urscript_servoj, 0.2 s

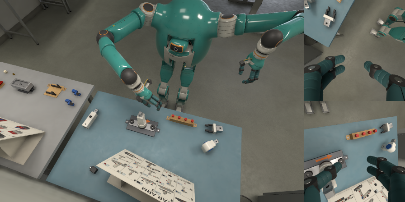R joints 99 51 -70 81 110 -70 -31, 564 -47 206, 0 47 -88, 18 87 46, 51, tips 0 -35 146, 12 33 146, -12 33 146. L joints 116 115 -80 129 -65 95 -110, 313 371 300, -1 -1 -100, -87 -49 1, 38, tips 0 28 145, 12 -27 147, -12 -27 146. Torso joints 445. Base. Camera 979 79 967, -50 -16 -85, -29 96 -1
servoj([1.7216, 0.8955, -1.2218, 1.4175, 1.9124, -1.2157, -0.5464]) # right
rq_move(152) # right
set_thumb([0.000, -0.035, 0.146]) # right
set_index([0.012, 0.033, 0.146]) # right
set_middle([-0.012, 0.033, 0.146]) # right
servoj([2.0254, 2.0075, -1.3941, 2.2542, -1.1297, 1.6656, -1.9209]) # left
rq_move(177) # left
set_thumb([0.000, 0.028, 0.145]) # left
set_index([0.012, -0.027, 0.147]) # left
set_middle([-0.012, -0.027, 0.146]) # left
set_torso([0.445])
set_base([0.000, 0.000, 0.0000])

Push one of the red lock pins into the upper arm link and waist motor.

servoj([1.7648, 0.7768, -1.2682, 1.4183, 1.7914, -1.2714, -0.7382]) # right
rq_move(151) # right
set_index([0.012, 0.034, 0.146]) # right
set_middle([-0.012, 0.034, 0.146]) # right
servoj([2.0259, 2.0083, -1.3935, 2.2546, -1.1292, 1.6657, -1.9210]) # left
rq_move(178) # left
set_thumb([0.000, 0.029, 0.145]) # left
set_middle([-0.012, -0.027, 0.147]) # left
